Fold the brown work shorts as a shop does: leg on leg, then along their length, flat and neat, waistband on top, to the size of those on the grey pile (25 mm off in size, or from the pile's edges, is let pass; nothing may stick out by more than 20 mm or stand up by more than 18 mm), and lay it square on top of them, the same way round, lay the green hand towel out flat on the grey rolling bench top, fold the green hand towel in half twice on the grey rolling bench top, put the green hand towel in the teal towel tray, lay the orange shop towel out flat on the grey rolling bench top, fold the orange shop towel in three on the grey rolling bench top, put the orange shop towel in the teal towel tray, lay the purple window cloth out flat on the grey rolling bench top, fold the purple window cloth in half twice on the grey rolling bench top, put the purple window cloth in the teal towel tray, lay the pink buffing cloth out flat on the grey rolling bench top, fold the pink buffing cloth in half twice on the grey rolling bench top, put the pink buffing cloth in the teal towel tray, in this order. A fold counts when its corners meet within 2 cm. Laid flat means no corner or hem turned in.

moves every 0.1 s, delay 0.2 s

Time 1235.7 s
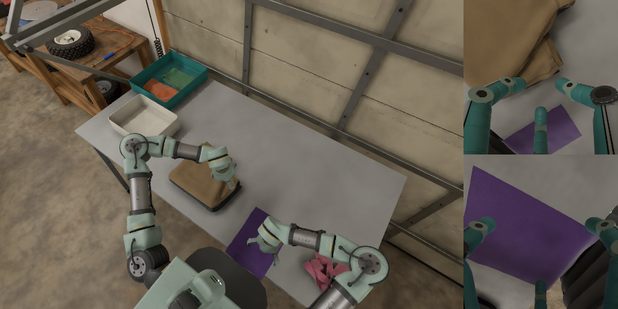C557 R536769315504600506439507421125t500429646i561535646m438535647e593687281 L495751382512598517556479580045t500530647i526485647m474485646e419682372

B433500501
B435500500
B440500500
B447500500
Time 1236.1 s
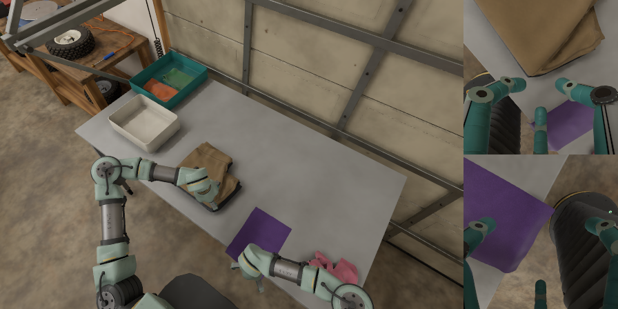C557 R518769290505600506440507421125t500429646i561535646m438535647e573688255 L477750356512598517556479580045t500530647i526485647m474485646e400682346

B458500500
L502500500 B470500500
B483500500
hold
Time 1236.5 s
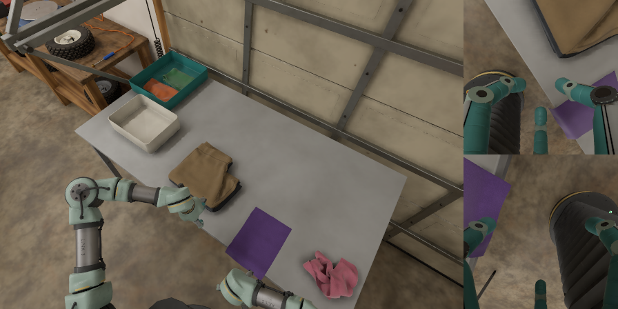C557 R507769275505600506440508421125t500429646i561535646m438535647e563688240 L466750341512598517556479580045t500530647i526485647m474485646e390682331

hold
hold
hold
hold
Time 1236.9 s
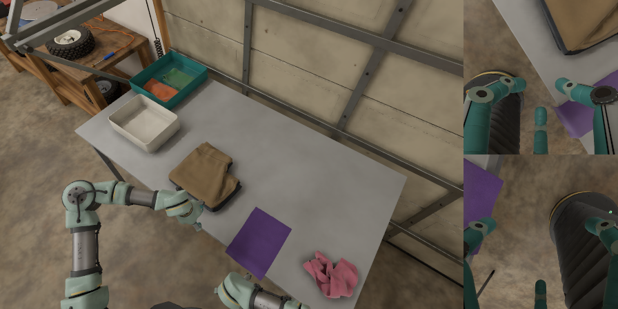C557 R508770275504600505439507421125t500429646i561535646m438535647e562688239 L466751341512598517556480580045t500530647i526485647m474485646e389682330

hold
hold
hold
Lt500506500i498502501m503501501
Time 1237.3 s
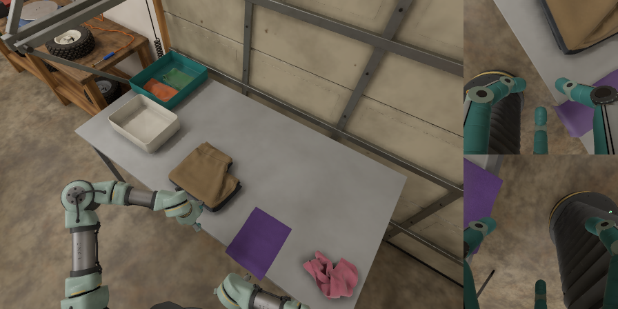C557 R507769274505600506440507421125t500429646i561535646m438535647e562688239 L466750340512598517556479580045t500530647i526485647m474485646e389682330

Lt500508502
Lt500508501i498502501
Lt500509501i497501501m502502501
Lt500509501i497501501m502502501
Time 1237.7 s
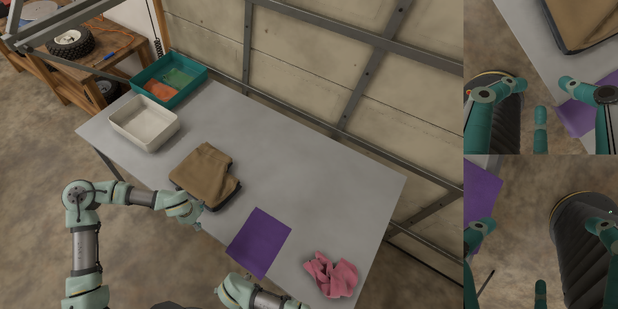C557 R507769275504600506440507421125t500429646i561535646m438535647e562688239 L466751341512598517556479580046t500537648i524486648m476486647e389682330

Lt500509500i497502500
Lt500509500i496502499m503502500
Lt500509500i496503499m504502500
L500498498t500509499i496502499
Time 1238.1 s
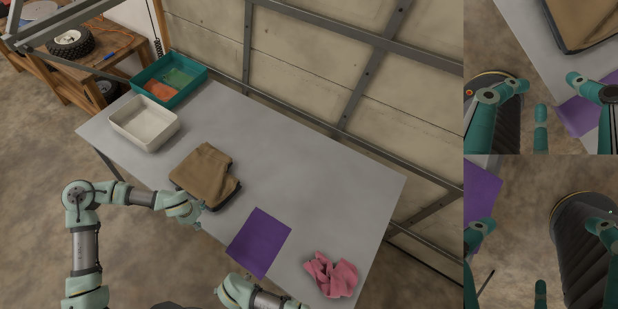C557 R507769275504600506440507421125t500429646i561535646m438535647e562688239 L466751341512598517556479580049t500548648i521488648m478487648e389682330

Lt500509499i496502499m504502499
Lt500509499i496502499m505503499
Lt500509499i496502499
Lt500509499m504502499
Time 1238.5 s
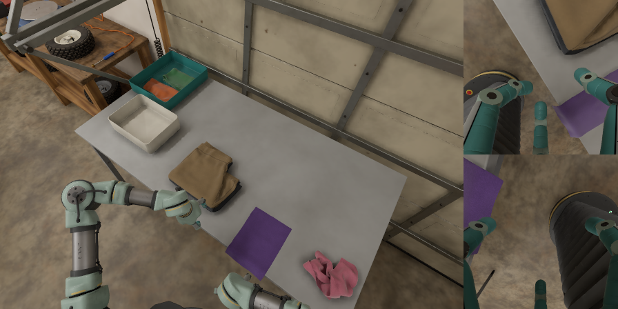C557 R507769275504600506440507421125t500429646i561535646m438535647e562688239 L466750340512598517556479580050t500558648i517490647m482489648e389682330

Rt500504502i494497501m504498501 Lt500509498
Rt500495499m506496501 Lt500509498i499501500
Rt500491497i494496501m506496501 Lt500509498
Rt500491497i494496501m506496501 Lt500508498
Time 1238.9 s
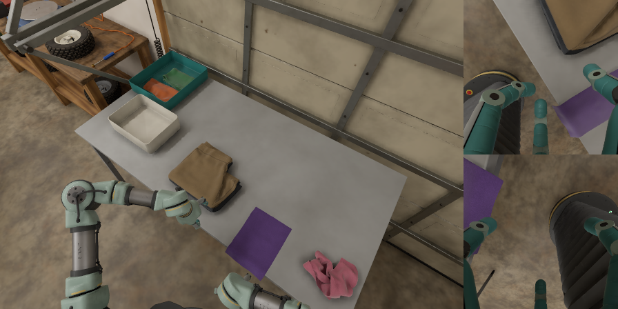C557 R507769275504600506440507421120t500430647i557533647m441534647e562688239 L466750340512598517556479580053t500571646i514492647m486492647e389682330

Rt500492497i494496501m506497501 Lt500507498
Rt500494498i494497501m506497501 Lt500506498
Ri494497501m506497501
Rt500497499i494497500m506497500 Lt500503499
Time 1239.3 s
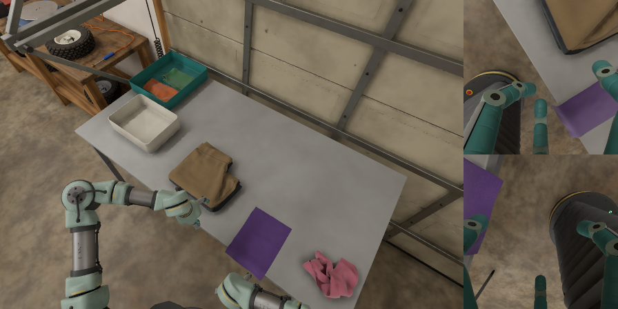C557 R507769275504600506440507421117t500419643i551529648m448530648e562688239 L466750340512598517556479580059t500580643i514492647m486492647e389682330

Rt500498499i494497500m506497500 Lt500502500
Ri495497500m506496500 Lt500502500
Rt500498500i496498501m505497500 Lt500502500
Rt500499500i496498500m505497500 Lt500503500
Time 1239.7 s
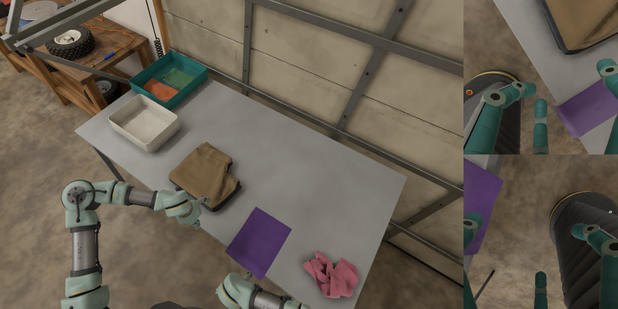C557 R507769275504600506440507421110t500416642i545526648m454527648e562688239 L466750340512598517556479580061t500583643i514492647m486492647e389682330

Rt500499500i496498500m504498500 Lt500503499
Rt500498500i496497501m504498501 Lt500503499
Ri497498501m504498501 L500499498t500504499e502505499
R503499500501500499500t500498500i497498501m504498501 L503502494501500499500t500503499
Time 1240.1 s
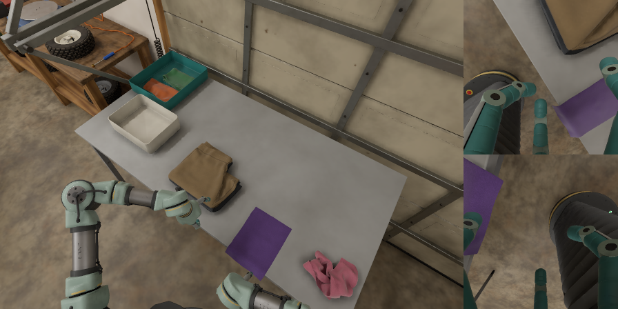C557 R507769275504600506440507421103t500414642i540523649m460523649e562688239 L466750340512598517556479580063t500587642i514492647m486492647e389682330

R506500501502500499500t500497499i495497500m505497500 L508506488502500499500t500503499
R509500504504499498500t500496499i495497500m505497500 L515510480503500498500t500503499
R511503506505499497500t500496499i495497500m505497500 L521516474504500498500
R513505508506499496500t500496499i495497500m505497500 L525522469504500497500t500503499
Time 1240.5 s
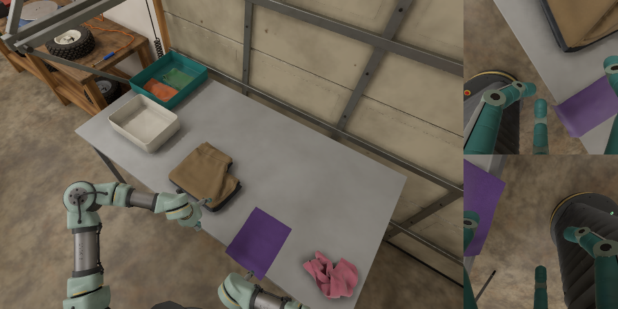C557 R509769276506600508440510421098t500410641i535520649m465520649e563688237 L468753337513597519556477580066t500591641i514492647m486492647e391684330

R514507509506499495500t500496498i495497500m505497500 L527525468505500496500t500503499
R515509510507498495500t500495498i495497500m505497500 L527527468505500496500t500503499
R515510510507498494500t500495498i495497500m505497500 L526527470505501496500t500503499
R515511510507499494500t500496498i495497500m505497500 L526529471505501496500t500503498
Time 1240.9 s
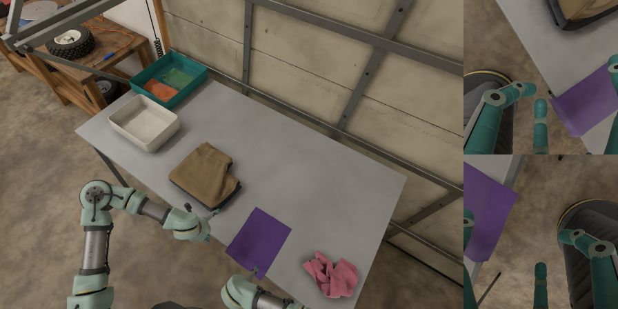C557 R513772279510598514442518421093t500406640i530517649m470517649e563689237 L477760328517596524555471578068t500594640i514492647m486492647e400686332

R513513510508499494500t500495496i495497499m505497499 L526531473506500495500t500504498
R511515509508499495500t500494496i495497499m505497499 L525532475506500495500e546518499
R510518508508499495500t500496498i495497499m505497499 L524530477505500496500
R509519507508500494500i496498499m504497499 L523530478505500496500t500503498
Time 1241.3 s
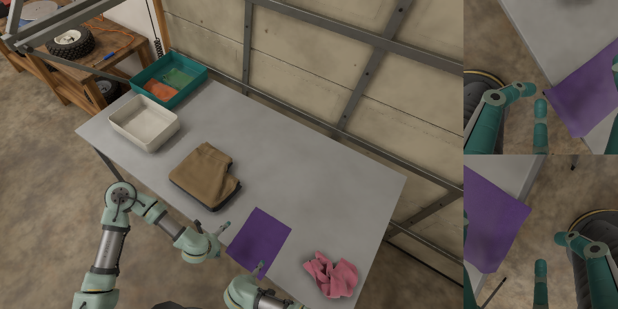C557 R519777284517595525445530422088t500398635i524514649m476514649e564692237 L488773318522592531553462576072t500599637i514492647m486492647e419693333

R509522507508500494500t500496497i496498499m504497499 L521532480505500496500t500504498
R509524508508500494500t500494495i496498499m504498499 L517533483505500496500
R510525510508500494500t500494494i496498499m504498499e497519511 L512531488505500496500t500503498
R509521509507500495500t500496496i496498499m504498499 L507523494504500497500t500506495
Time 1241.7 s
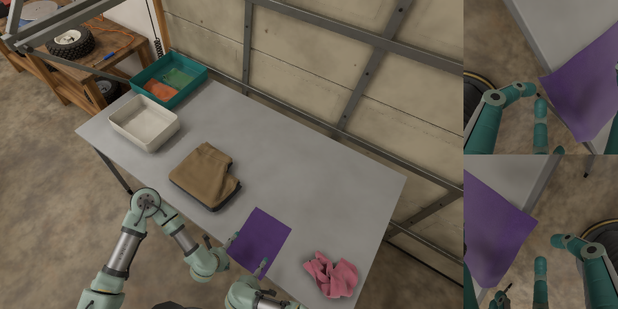C557 R523785287524591534448541425085t500393632i519511648m481511648e564697240 L496785311526589537551455573074t500604635i514492647m486492647e435701331

R506515508505500496500t500499499i496498499m504498499 L504516501t500507494
R504510505503500498500t500503502i496498499 L502509504502500499500t500505496
R502506503t500503503 L502506505t500503498
R502502501
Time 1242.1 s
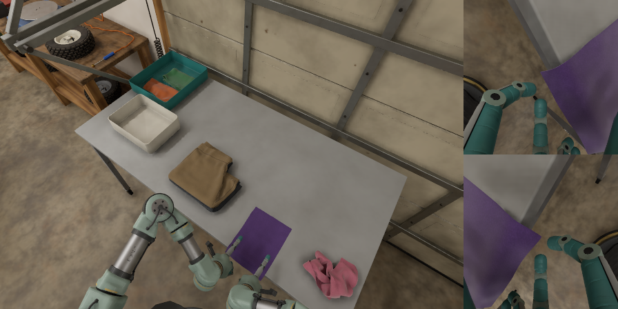C557 R526792291528587540450549429080t500390630i515509647m485508647e562702243 L499792310528587540550451571079t500610629i514492647m486492647e440707331

Rt500502502 Lt500499501
R500499499t500499499 Lt500501500
Rt500498498
Rt500498499
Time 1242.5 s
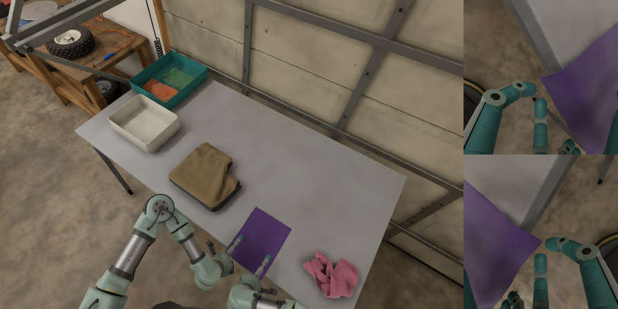C557 R526793291528587540450549429077t500393632i513508646m486508647e563703243 L499793311529587541550450571079t500610629i514492647m486492647e440707331

hold
hold
Rt500499499 L499499500
R498499500
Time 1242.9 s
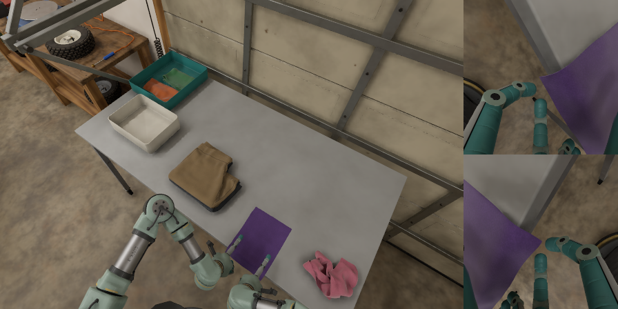C557 R526793291528587540450549429078t500391631i513508646m486508647e563703243 L499793311529587541550450571079t500611629i514492647m486492647e440707331

hold
Rt500499499
Rt500499499
hold
hold
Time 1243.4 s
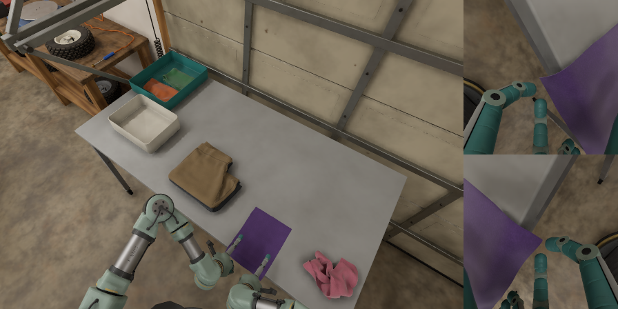C557 R526793292528587540450549429079t500389629i513508646m486508647e563703243 L499793311529587541550450571079t500611629i514492647m486492647e440708331

R502499501 L500498502
R503498503 L502498505
R506498507 L504497508
R506498509 L505497510
R507496509501500499500 L505494509500501499500
R505494507 L505491508
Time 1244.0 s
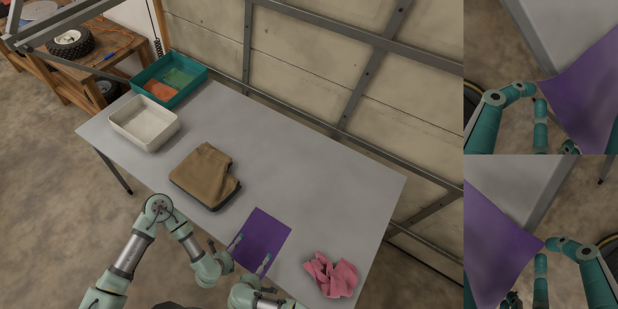C557 R528793293528587540450549429079t500389629i513508646m486508647e563703242 L500793313529587541550450571079t500611629i514492647m486492647e438707331

R503489504 L503488504
R501485502 L501486502
R500483500 L500485500
R500483499 L500485500
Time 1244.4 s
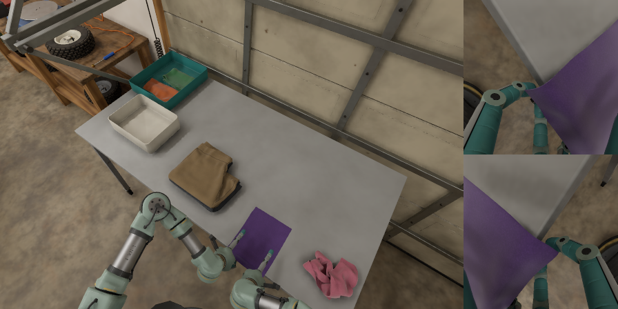C557 R529791296529587541450550429079t500389629i513508646m486508647e563701242 L502790316530586541550450570079t500611629i514492647m486492647e436705332

R500483499e500487496 L500485501
R500483500 L500485501
R500486501 L500487500e499489498
R500490501 L500489500
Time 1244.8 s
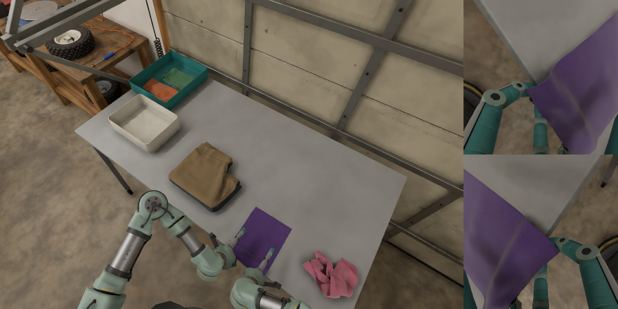C557 R530785296529586541450550429079t500389629i513508646m486508647e563697240 L502785317530586541550450570079t500611629i514492647m486492647e435702331

R500494500
Li499502500m501501500
Li500501500
L500499499
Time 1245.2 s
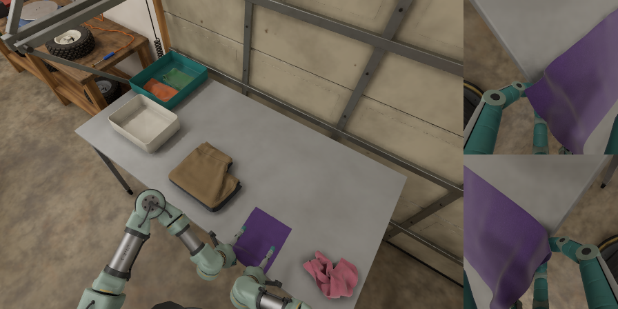C557 R530782297529586541450550429079t500389629i513508646m486508647e563695240 L502782317530586541550450570079t500611629i514492647m486492647e435699331

Li500499500
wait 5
Lt500491508
hold
hold
Lt500492506
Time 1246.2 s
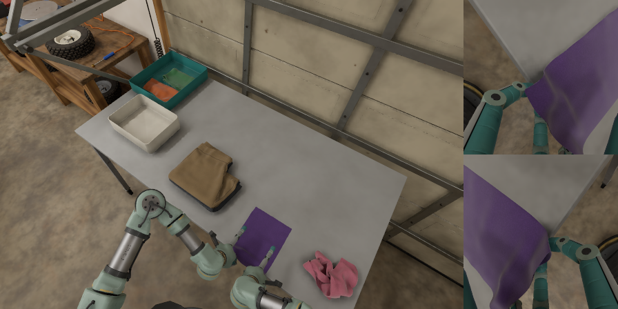C557 R530782297529587541450550429079t500389629i513508646m486508647e563695240 L502782317530586541550450570075t500607633i513492647m487492647e435699331

Lt500492505
Lt500492505
Lt500492505
Lt500491505
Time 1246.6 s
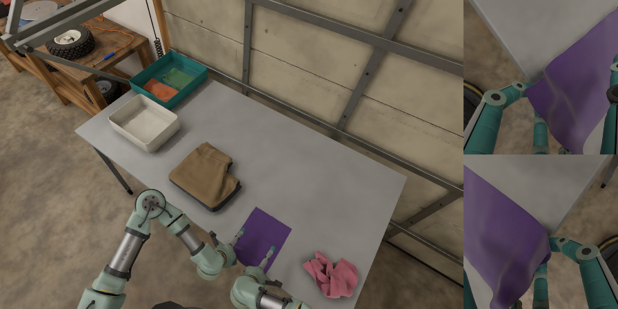C557 R530782297529587541450550429079t500389629i513508646m486508647e563695240 L502782317530586541550450570068t500596641i513492647m487492647e435699331

Lt500491505
Lt500491504
Lt500490504
Lt500490504
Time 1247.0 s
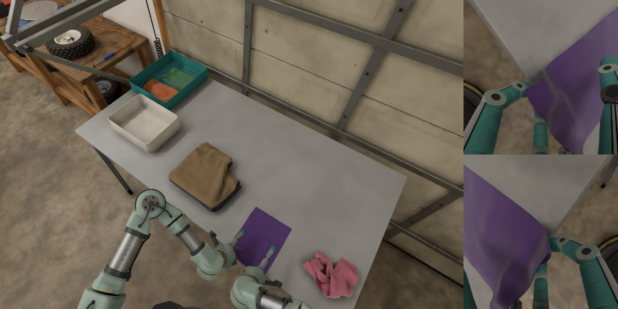C557 R530782297529587541450550429079t500389629i513508646m486508647e563695240 L502782317530586541550450570061t500586646i513492647m487492647e435699331

Lt500490504
Rt500509507 Lt500490503
Rt500509508 Lt500490503
Rt500508506 Lt500490503
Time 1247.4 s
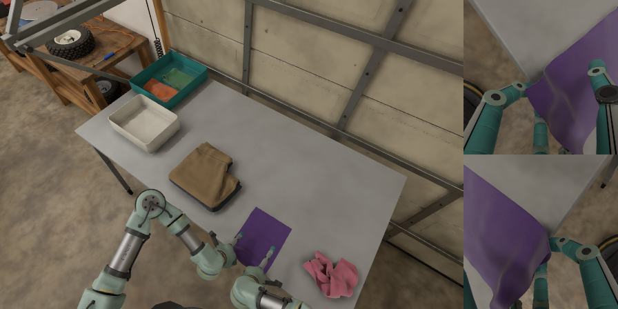C557 R530782297529587541450550429079t500389629i513508646m486508647e563695240 L502782317530586541550450570053t500573651i513492647m487492647e435699331

Rt500508506 Lt500489502
Rt500508505 Lt500489502
Rt500509505 Lt500489502
Rt500509505 Lt500489501
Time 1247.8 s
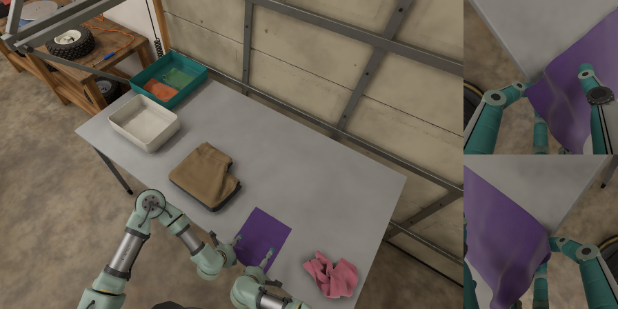C557 R530782297529587541450550429072t500399637i513508646m486508647e563695240 L502782317530586541550450570046t500562655i513492647m487492647e435699331

Rt500510505 Lt500489501
Rt500510505 Lt500489500
Rt500510504 Lt500489500
Rt500510504 Lt500489500
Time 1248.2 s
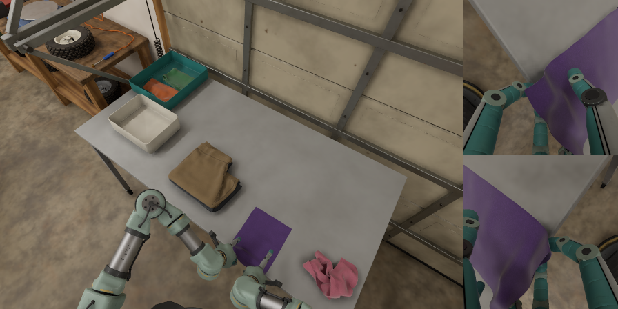C557 R530782297529587541450550429063t500413645i513508646m486508647e563695240 L502782317530586541550450570035t500547656i513492647m487492647e435699331

Rt500510504 Lt500490499
Rt500511503 Lt500490499
Rt500511503 Lt500490499
Rt500503498i497498500m504498500 Lt500469491i496503500m504502500
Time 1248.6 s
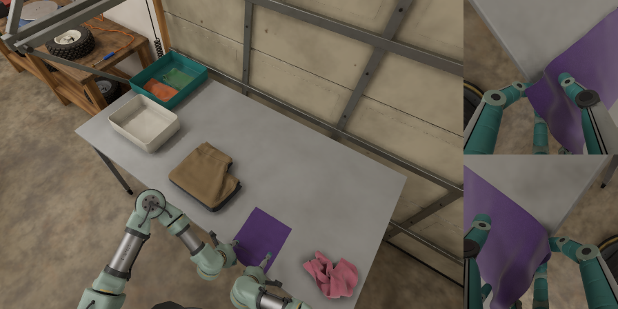C557 R530782297529587541450550429055t500425650i513508646m486508647e563695240 L502782317530586541550450570027t500533656i513492647m487492647e435699331

Rt500503495i496497500m505497500 Lt500471491i495503500m505503500
Rt500503495
Rt500508497i496497500m505497499 Li495503499m505504499
Rt500511499i496498500m505497499 Li494504499m505505499
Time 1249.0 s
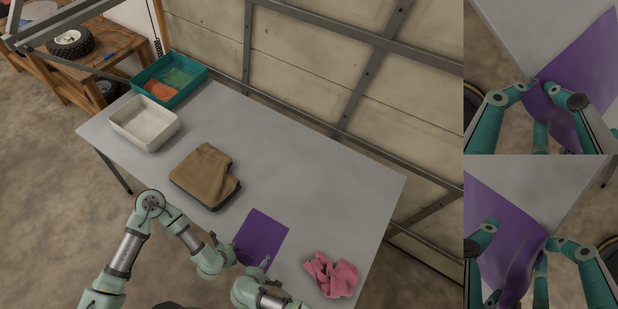C557 R530782297529587541450550429045t500433648i511506647m489506647e563695240 L502782317530586541550450570006t500508650i510493647m490493647e435699331

Rt500511500i496498500m504497500 Li494505499m506505499
Rt500509500i496498500m504498500 Lt500490495i494504496m506505496
Rt500506500i495497500m504498500 Lt500486493i489507493m510508493
Rt500505500i494497499m505497499 Lt500483491i486509490m514510490
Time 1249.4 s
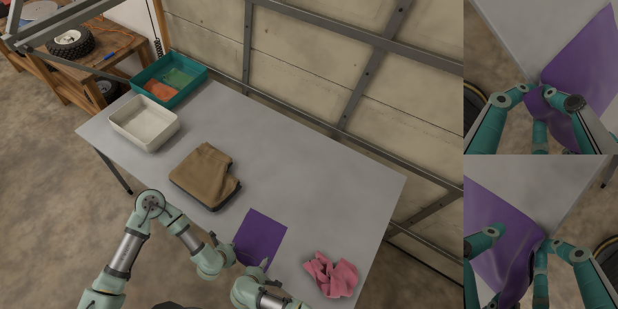C557 R530782296529586541450550429031t500445646i507504647m493504647e563695240 L502782317530586541550450570004t500507650i510494649m491493649e435699331

Rt500505500i493497499m506497499 Lm514510491
Rt500505500 Li486510492
Rt500505500 Lt500485492
Rt500505500
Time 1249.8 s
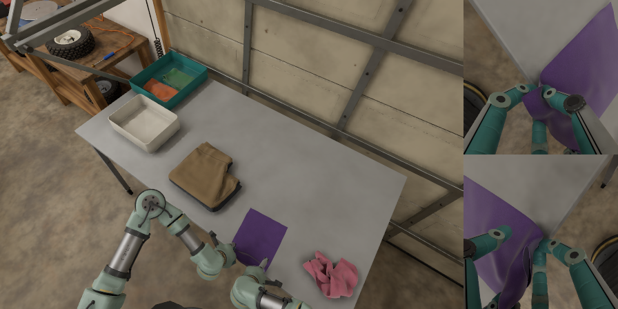C557 R530782297529587541450550429025t500452646i506502649m494502648e563695240 L502782317530586541550450570003t500506649i509493648m492492648e435699331

Rt500505500
Rt500505500
Rt500505500
Rt500505500
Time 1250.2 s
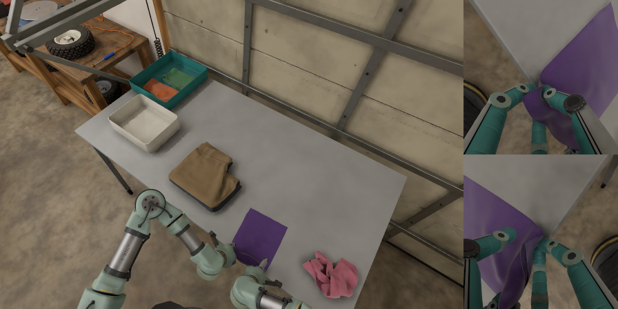C557 R530782297529587541450550429020t500458646i506501649m494501649e563695240 L502782317530586541550450570003t500506649i509493648m492492648e435699331

Rt500505500
Rt500505500
Rt500505500
Rt500505500
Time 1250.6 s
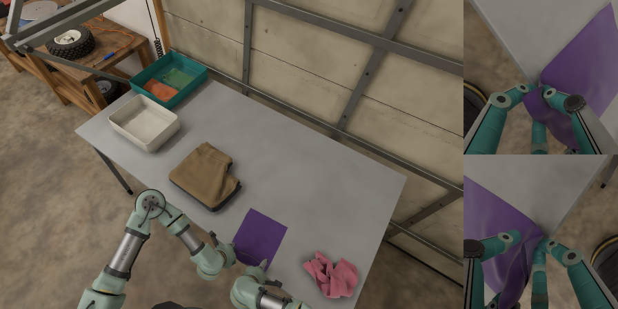C557 R530782297529587541450550429016t500464646i506501649m494501649e563695240 L502782317530586541550450570003t500506649i509493648m492492648e435699331

Rt500505500
Rt500505500
Rt500505500
Rt500505500
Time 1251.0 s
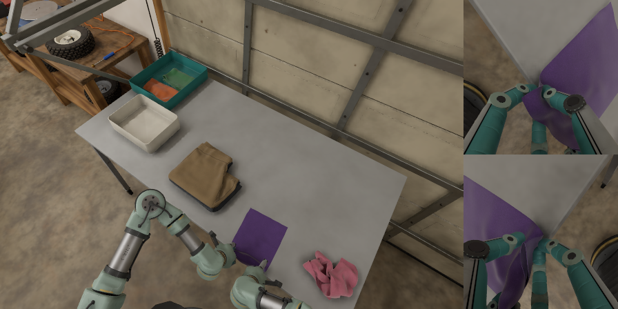C557 R530782297529587541450550429013t500469646i506501649m494501649e563695240 L502782317530586541550450570003t500506649i509493648m492492648e435699331

Rt500505500
Rt500505500
Rt500505500
Rt500505500
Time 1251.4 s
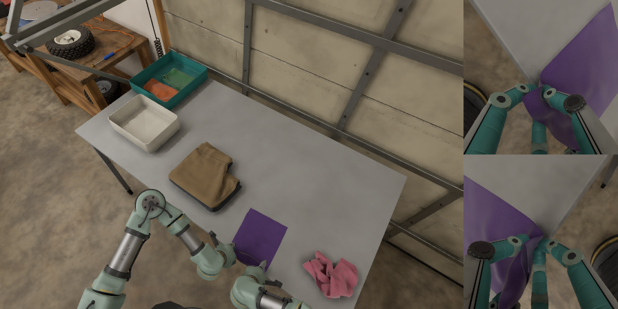C557 R530782297529587541450550429009t500475646i506501649m494501649e563695240 L502782317530586541550450570003t500506649i509493648m492492648e435699331

Rt500505500
Rt500505500
Rt500505500
Rt500505500
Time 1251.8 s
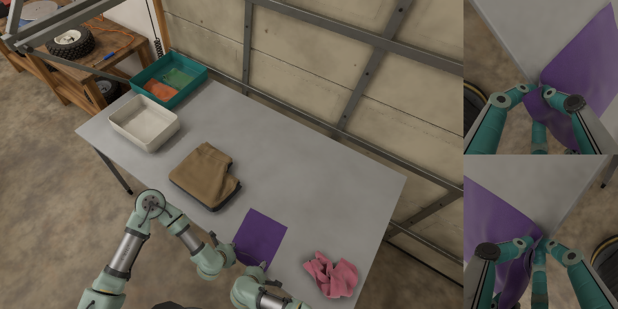C557 R530782297529587541450550429004t500482647i506501649m494501649e563695240 L502782317530586541550450570003t500506649i509493648m492492648e435699331

Rt500505500
Rt500506500
Rt500506499
Rt500503498i493496496m508497496
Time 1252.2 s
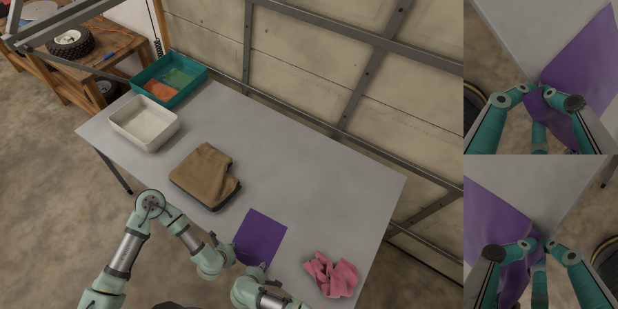C557 R530782297529586541450550429002t500487647i506502649m494502649e563695240 L502782317530586541550450570003t500506649i509493648m492492648e435699331

Rt500507496i488493493m512493493
Rt500510495i484491490m516491490
Rt500511495i483490489m517491489
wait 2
R502495500499499501500 L500496501499498501500
R505492501498497502500 L501493502498497502500
R509486504497495503500 L502488505496494503500
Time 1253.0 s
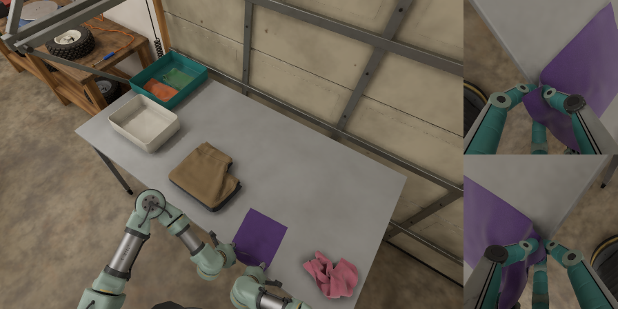C557 R530781297529587541450550429000t500488647i505502649m494502649e563695239 L502782317529587541550450571003t500506649i509493648m492492648e435699331

R511483505495494503500i484491489 L503485506495493504500
R513479509493494504500 L505481510493493504500
R513477513492495505500 L507479513492494505500
R513477517491497506500 L506479515491496506500
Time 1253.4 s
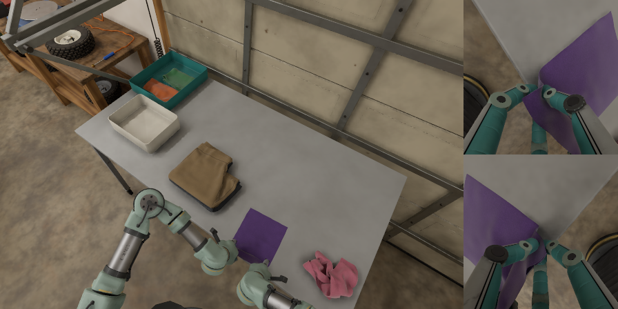C557 R533776299522590537454543423000t500488647i504502649m494503649e566691234 L503777319522590537546457577003t500506649i509493648m492492648e435696330

R513479519490498506500 L506481516491498506500
R513479519490500505500 L506483517490500506500
R513479519490500505500 L507483518490500506500
R513479519490500506500 L508483518490500506500
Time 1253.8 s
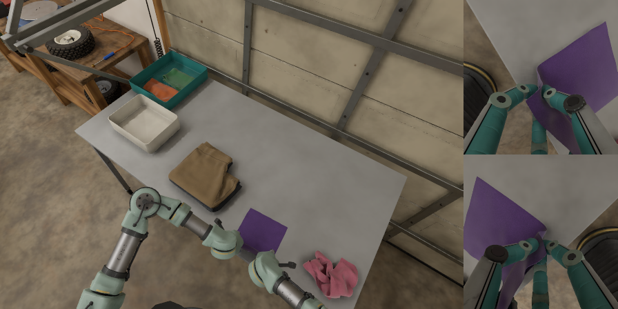C557 R538769305515595527454531417000t500488647i504502649m494503649e565688234 L506771325515595527546469583003t500506649i509493648m492492648e434693330

R513479519489500506500 L508482518490500506500
R513481517490501506500 L507482518490500506500
R511483515491501505500 L506484517491500505500
R510487511492500504500 L504487514493500504500
